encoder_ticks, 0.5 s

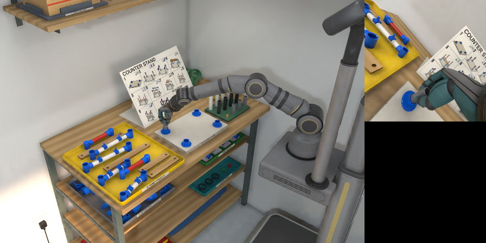R joints -18 56 11 57 -43 40 54, 664 210 78, 3 -2 -100, 99 -11 4, 13, tips 14 25 104, 18 50 105, 4 51 105. Torso joints 505. Base. Camera -291 1342 1097, 50 -66 -57, -80 -60 0
1845,2680,2168,2695,1555,2499,2664,13,14,25,104,18,50,105,4,51,105,505,0,0,2048

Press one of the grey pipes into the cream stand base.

1840,2694,2159,2697,1550,2484,2677,0,14,31,103,17,45,104,4,49,104,505,0,0,2048
